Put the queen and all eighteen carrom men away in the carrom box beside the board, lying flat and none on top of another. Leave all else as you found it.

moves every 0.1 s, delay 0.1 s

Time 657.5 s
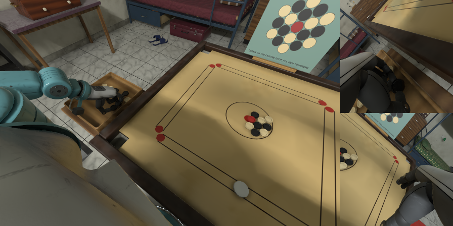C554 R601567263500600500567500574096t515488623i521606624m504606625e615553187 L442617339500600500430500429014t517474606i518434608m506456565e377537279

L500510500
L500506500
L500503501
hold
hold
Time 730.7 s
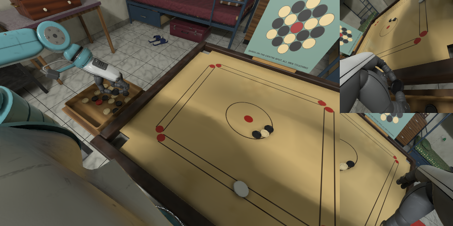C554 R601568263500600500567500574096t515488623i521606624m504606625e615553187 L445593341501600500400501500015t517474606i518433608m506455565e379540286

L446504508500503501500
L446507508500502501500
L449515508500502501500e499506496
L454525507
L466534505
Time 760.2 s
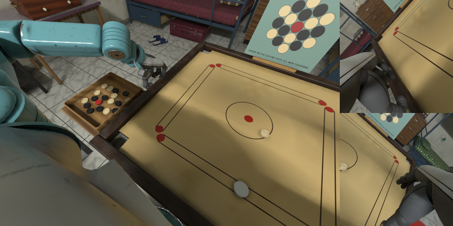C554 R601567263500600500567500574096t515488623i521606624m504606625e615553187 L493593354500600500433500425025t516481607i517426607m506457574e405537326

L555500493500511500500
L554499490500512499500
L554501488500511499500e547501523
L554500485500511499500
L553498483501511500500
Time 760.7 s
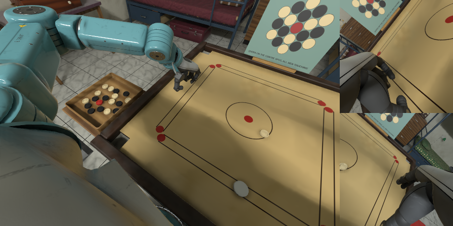C554 R601568263500600500567501574096t515488623i521606624m504606625e615553187 L522593348500600499420499441025t516481607i517426607m506457574e429537339

L551497480501510500500
L550500477500509499500
L550501476500508499500e549500503
L549501473500508500500
L547501471500507499500
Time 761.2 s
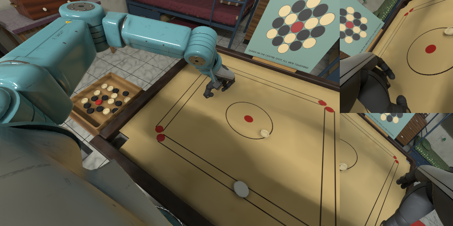C554 R601568263500600500567500574096t515488623i521606624m504606625e615553187 L549593336499600500411499455025t516481607i517426607m506457574e457538343

L546503469500505499500e548502493
L545503468500504499500
L544502465
L542505464500502500500
L539508466e544504480
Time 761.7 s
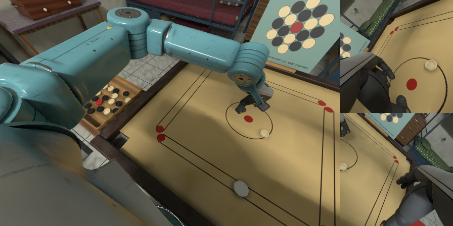C554 R601568263500600500567500574096t515488623i521606624m504606625e615553187 L573595319499600500408499461025t516481607i517426607m506457574e482540337

L534512469
L525517476
L516523484
L508523493
L503520498
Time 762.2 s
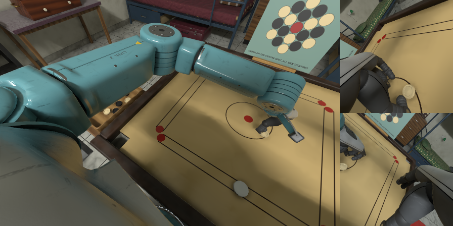C554 R601568263500600500567500574096t515488623i521606624m504606625e615553187 L585604308499600500408499461025t516481607i517426607m506457574e496546328

L500516500
L499513500
L499511500
L500508501e501501500
L500506501
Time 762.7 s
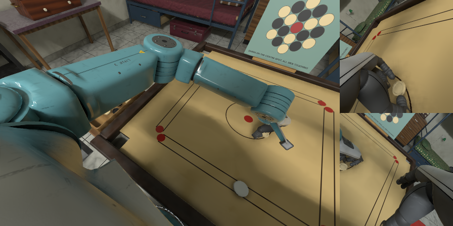C554 R601568263500600500567500574096t515488623i521606624m504606625e615553187 L585611308500600500408500461025t516481607i517426607m506457574e496549328

L500504500
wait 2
Lt500498500i500502501
Lt500495500i500505501
hold
L500501500t501497500i501505500
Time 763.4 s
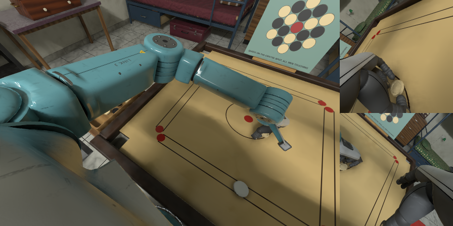C554 R601568263500600500567500574096t515488623i521606624m504606625e615553187 L585612308500600500408500461020t516478607i517428608m506457574e496549328

Li501505500
Lt501498500i501505500
Lt500500499i499500500
Li500501499m500500499
L500499500t499498499i500502499m500500497
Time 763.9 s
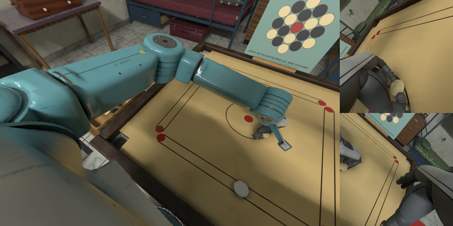C554 R601568263500600500567500574096t515488623i521606624m504606625e615553187 L585612308500600500408500461017t517476606i517433607m506457574e496549328

L500495500t500498499
L500492500t500497499i500503499m500500497
L500490500t500498500m500500497
L500489500t500499500i500503500m500500497
L500486501m500500497
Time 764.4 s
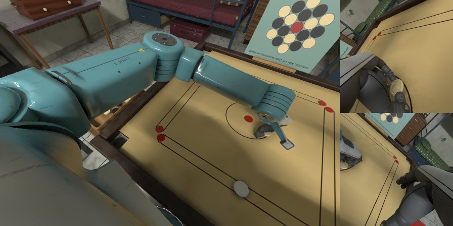C554 R601568263500600500567500574096t515488623i521606624m504606625e615553187 L585608308500600500408500461015t517475606i517433607m506457569e496547328

L497482502
L492477504
L482477507
L470479512e472485518
L460484516
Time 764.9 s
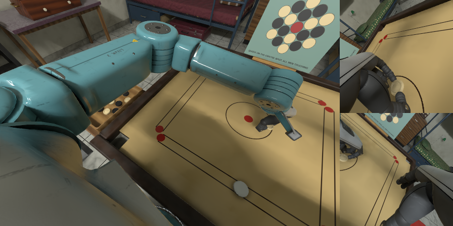C554 R601568263500600500567500574096t515488623i521606624m504606625e615553187 L579598310500600500408500461015t517475606i517433608m506457567e488541333

L454489518m500500501
L450494518500502500500i501504498m500499500e450494519
L448497518500503500500t500498499m500499499
L447498517500503501500t500497499i501505498
L447498516500504501500m500500498
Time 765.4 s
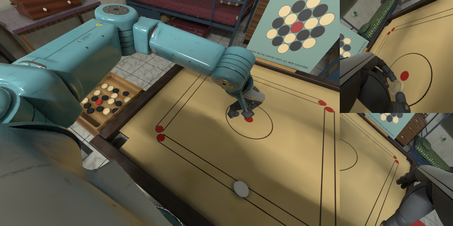C554 R601568263500600500567500574096t515488623i521606624m504606625e615553187 L554593319501600500407501464015t517475606i518433608m506456567e461538342

L446499515499505501500e439495501
L446500515499506501500
L446500513500506501500
L446501512500506501500
L446500511499507501500
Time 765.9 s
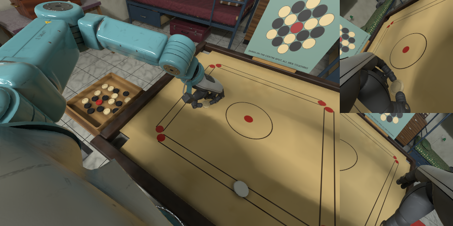C554 R601568263500600500567500574096t515488623i521606624m504606625e615553187 L526593327500600501404500473015t517474606i517433608m506456565e429538339

L445500511499507500500
L445500510500507500500
L445501508500507501500
L445500506500507501500
L445500506500507501500
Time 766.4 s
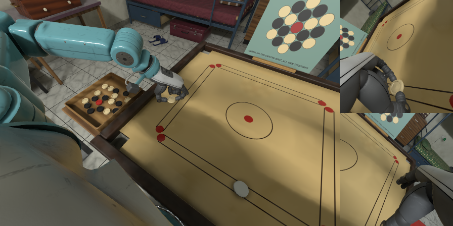C554 R601568263500600500567500574096t515488623i521606624m504606625e615553187 L497593332500600500401500485015t517474606i517433608m506456565e399537321

L445500505500507501500e462502454
L445500504499507501500
L445501503499506500500
L444501502500506500500
L444503501500505501500e483505457
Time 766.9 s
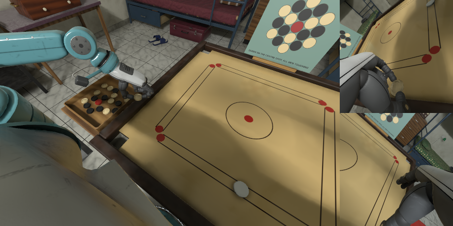C554 R601567263500600500567500574096t515488623i521606624m504606625e615553187 L467592333501600500400501497015t517474606i517433608m506456565e382536295

L445505501500505501500
L445507501499504501500
L445508499499503501500
L448515498e496506474
L454526499500501501500
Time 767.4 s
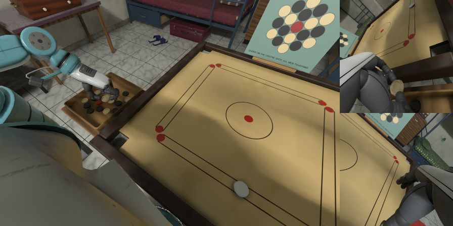C554 R601568263500600500567500574096t515488623i521606624m504606625e615553187 L438596333501600500400501503015t517474606i517433608m506456565e377539276

L466534499
L482538499
L494535499
L499530500
L500523500e501508505
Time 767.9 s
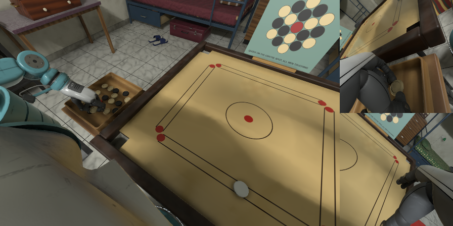C554 R601568263500600500567500574096t515488623i521606624m504606625e615553187 L426613333501600500400501504015t517474606i517433608m506456565e377544276

L500516500
L500510500
L500506500
L500503501
hold
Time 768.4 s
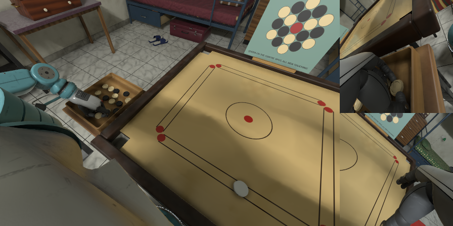C554 R601569263500600500567500574096t515488623i521606624m504606625e615553187 L427621333500600500400500504015t517474606i517433608m506456565e378546277

hold
hold
Lt499499500i500503499
Lt499500500i500501500
Lt500501500i500499500
Lt500502500i500498500
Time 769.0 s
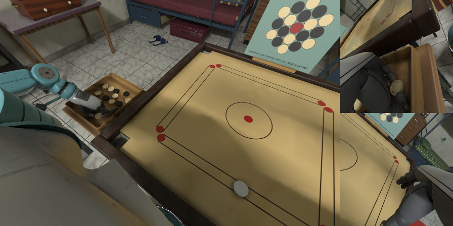C554 R601569263500600500567500574096t515488623i521606624m504606625e615553187 L427621333500600500400500504016t517475607i517432608m506456565e378546277

Lt500503500i500497500
Lt500503500i500497500
Lt500503500i500496500
Lt500501500
hold
hold
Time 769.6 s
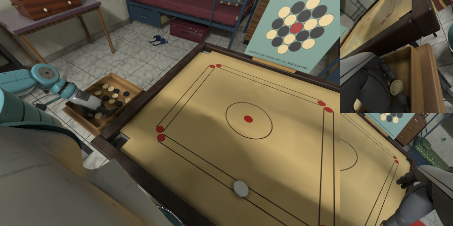C554 R601569263500600500567500574096t515488623i521606624m504606625e615553187 L427621333500600500400500504022t517479607i517427608m506456565e378546277

Li499499500
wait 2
L500497500
L500493500
L500486499m500501503
L500480500i500501500m500500506
L500472500m500500506
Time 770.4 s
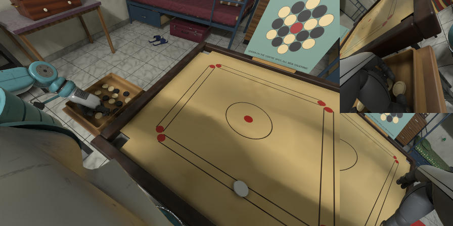C554 R601569263500600500567500574096t515488623i521606624m504606625e615553187 L427617333500600500400500504022t517479607i516427608m506457567e378545276

L499466501500498500500t499503500i500498500m500500505e499493491
L496461504500493500500t498508504i499492504m500500503
L494458508500488500500t498513511i498486512m500500502
L491457513500486500500t499514515i499484517
L488459517499486500500t502516513i500487512m500500501
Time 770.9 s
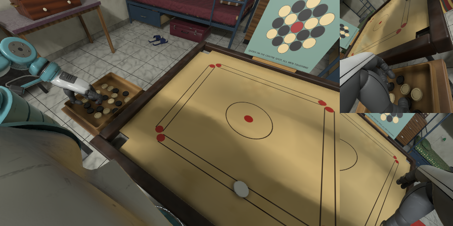C554 R601568263500600500567500574096t515488623i521606624m504606625e615553187 L425596335500600501400500492038t515489615i515415617m506456573e377538271

L484462521499486500500t502517506i501486504
L482465523500486500500t500514501i500487499e500494505
L480468524500486500500
L480471525500487500500t498505499i500497499
L482476523500488500500
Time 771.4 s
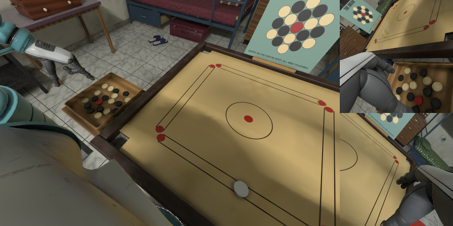C554 R601568263500600500567500574096t515488623i521606624m504606625e615553187 L415577347500600500406500467069t516510624i515396624m506456574e377534274

L484481520501490500500
L487486515501492500500
L490490511500495500500
L494494506500497501500
hold
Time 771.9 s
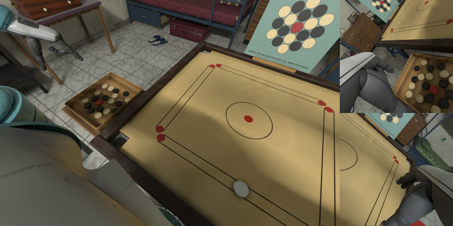C554 R601568263500600500567500574096t515488623i521606624m504606625e615553187 L408569355501600500411500454072t515512623i515395624m506456574e377532278

hold
hold
hold
hold
hold
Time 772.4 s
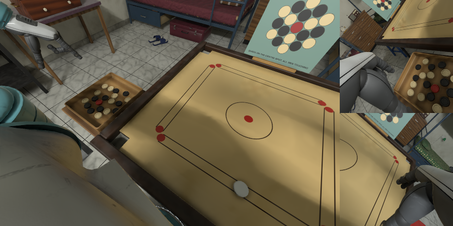C554 R601568263500600500567500574096t515488623i521606624m504606625e615553187 L408569355500600500412500453072t515512623i515395624m506456574e377531278

hold
hold
hold
hold
hold
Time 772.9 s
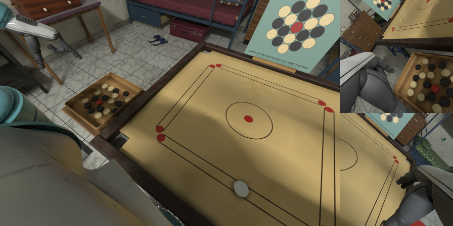C554 R601568263500600500567500574096t515488623i521606624m504606625e615553187 L408569355500600500412500453072t515512623i515395624m506456574e377531278

done
